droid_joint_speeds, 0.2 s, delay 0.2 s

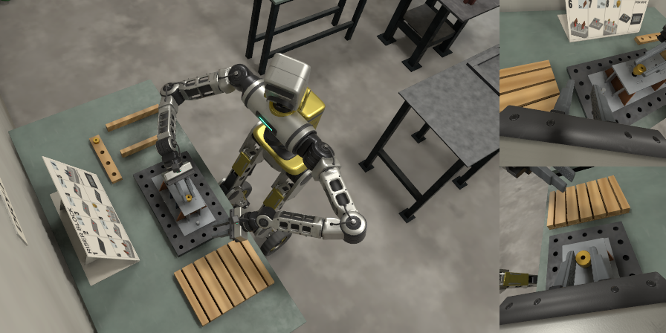R joints 56 38 -61 101 -85 55 -37, 460 -5 115, 8 80 -59, 99 -10 0, 25. L joints 110 69 -123 127 -123 27 38, 468 174 142, 61 -50 -61, -63 -78 0, 30. Torso joints 409. Base. Camera 909 611 1658, -40 -32 -86, -76 63 12

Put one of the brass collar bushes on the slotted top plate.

[-0.05, -0.01, -0.01, -0.02, -0.01, -0.03, -0.05, 1.00, 0.00, 0.00, 0.00, 0.00, 0.00, 0.00, 0.00, 0.73, 0.000, 0.000, 0.000, 0.00]
